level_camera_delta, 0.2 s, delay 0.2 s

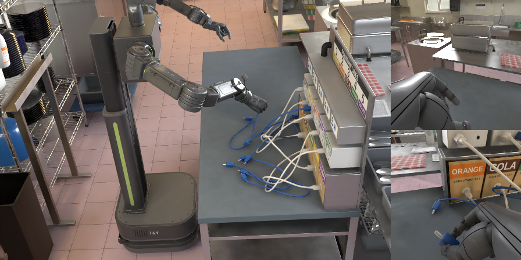R 208 1096 1796, 25 78 57, 82 14 -55, 6, tips 17 25 105, 14 49 106, 6 38 53, -8 37 47, -18 35 43. L 80 950 2282, 41 76 -50, -78 0 -63, 17, tips 13 -19 104, 13 -60 105, 5 -37 62, -8 -34 56, -18 -33 50. Base. Camera 1178, -5 55 83, 100 9 0

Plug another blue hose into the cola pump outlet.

R512550530489474489494t501531486i505471484m500500500r500500500l500499500 L500500500500500500500t500500500i500501500m500500500r500500500l500500501 B500500500
